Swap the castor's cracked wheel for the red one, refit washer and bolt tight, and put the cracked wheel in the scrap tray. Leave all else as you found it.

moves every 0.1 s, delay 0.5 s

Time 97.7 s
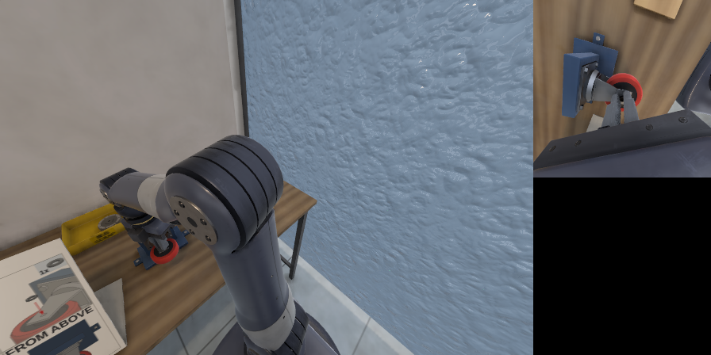C537 R418621328500600500590500456008e485529288

R501500499499554500500
R501500500500534500500
R501500500500513500500
hold
hold
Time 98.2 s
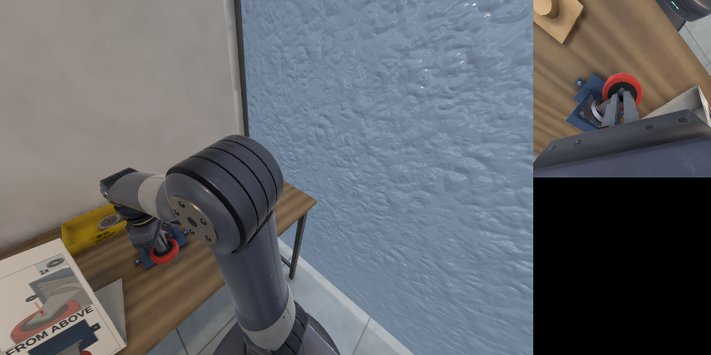C537 R418621328500600500500500400008e485529288

R501500500500499500514
R501500500500500500506
R500500500500500500500
hold
R501499500500496500500
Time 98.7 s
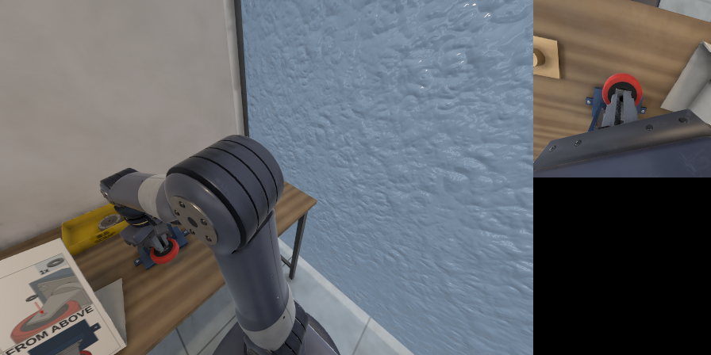C537 R418621328500600500469500405008e485529288

R501499500500477500500
R501499500500456500500
R500500500500446501500
R500500501500444501500
R501499501500444500500
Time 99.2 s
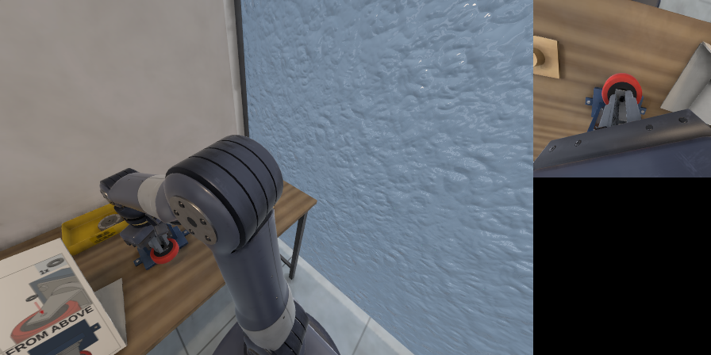C537 R418621328500600500472500404014e485529288

R501499500500445500500
R500500500500445501500
R500500500501445501500
R501499500501445500500
R501499500500444500500
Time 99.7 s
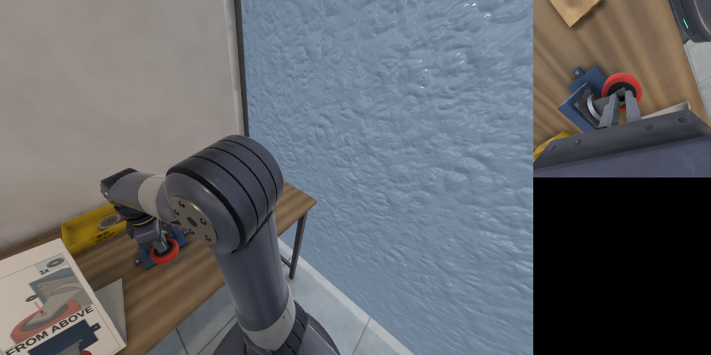C537 R418621328500600500563500422014e485529288

R501500500500445500500
R501500500500444500500
R500499500500445500500
R500499501500449501485
R501500500500468501500
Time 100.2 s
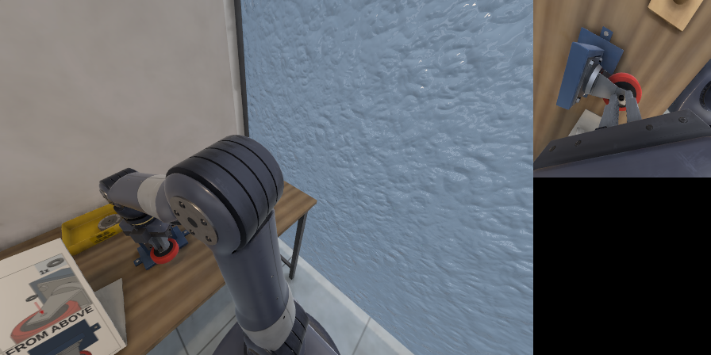C537 R418620328500600500599500516014e485529288

R501500500
hold
R501500500500504499500
R501500500500523499500
R501500500500544500500
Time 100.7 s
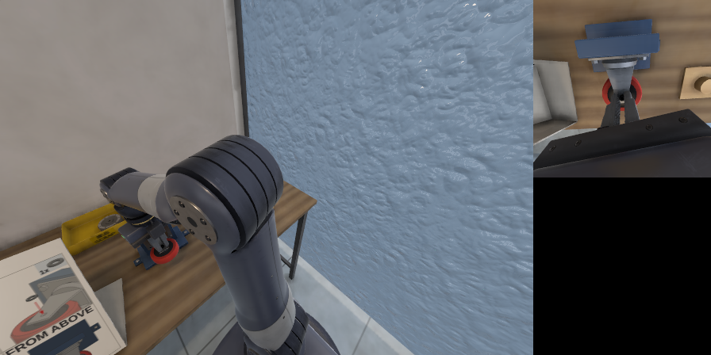C537 R418620328500600500548500588009e485529288

R501500500500554500500
R501500500500555500500
R501500500499556500500
R502500500499556500500
R502500500500556499500
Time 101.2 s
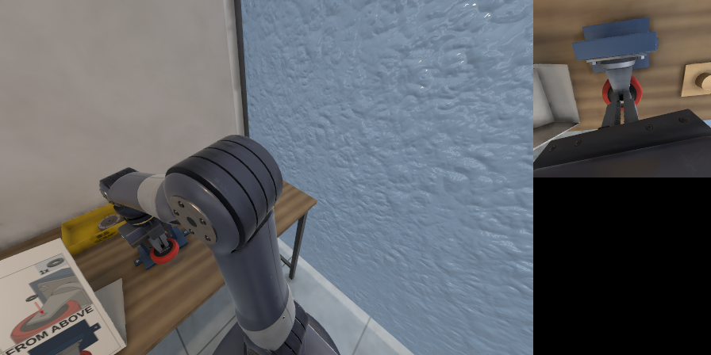C537 R418620328500600500574500567008e485529288

R502500500500555499500
R502500500499555500500
R502500500499556500500
R502500500499555499500
R502500500500555499500
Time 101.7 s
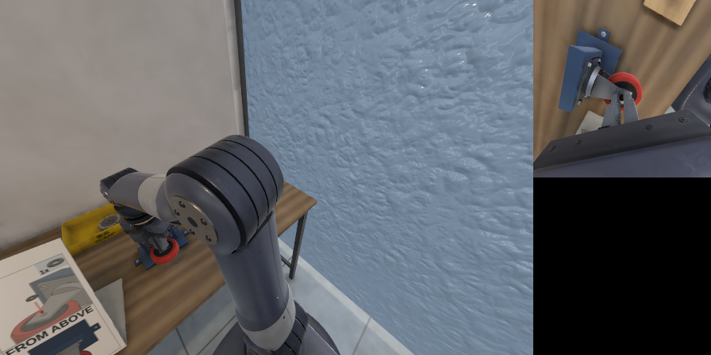C537 R418621328500600500595500468008e485529288

R502500500500555499500
R501500500500552500500
R501500500500532500500
R501500500500511500500
hold
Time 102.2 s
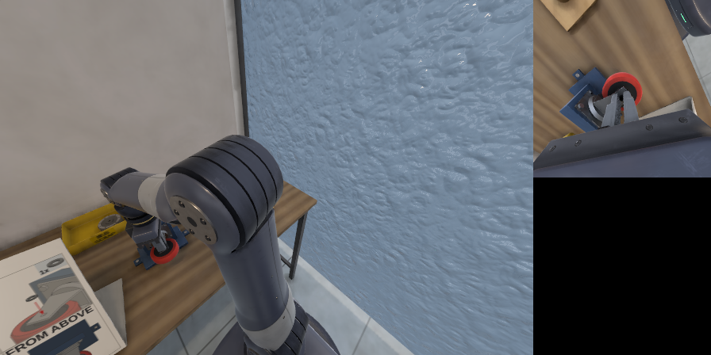C537 R418621328500600500519500402008e485529288

hold
R500500500500501500514
R500500500500500500510
hold
hold
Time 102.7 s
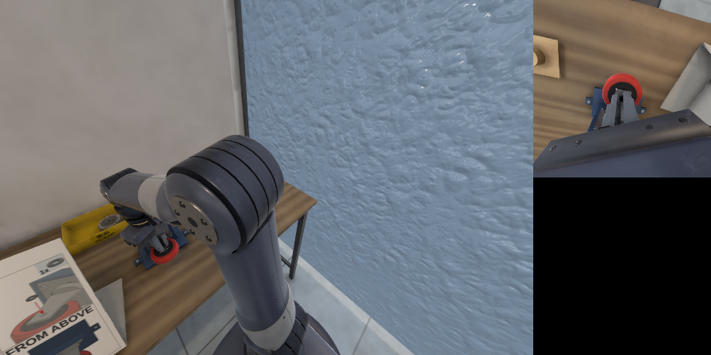C537 R418621328500600500470500405008e485529288

R501497500
R501493500
R504489502500496501500
R508487506501489501500
R513489510503479501514
